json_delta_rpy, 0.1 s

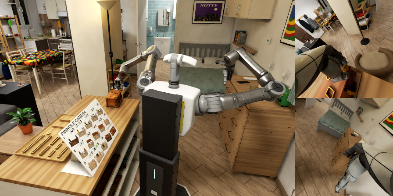R 546 -238 327, 0 0 -100, 100 0 0, 104, tips 9 -10 133, 25 112 135, 7 113 135, -11 113 131. L 415 695 118, 1 -1 -100, -33 -94 1, 27, tips 15 -29 134, 26 -73 136, 7 -72 136, -11 -45 68. Base. Camera -930 -368 808, 79 44 -42, 49 -87 0

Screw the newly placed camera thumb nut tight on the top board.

{"left": {"position": {"x": 0.4, "y": -0.1, "z": 0.2}, "rotation": {"roll": 0.0, "pitch": -0.1, "yaw": 7.0}}}
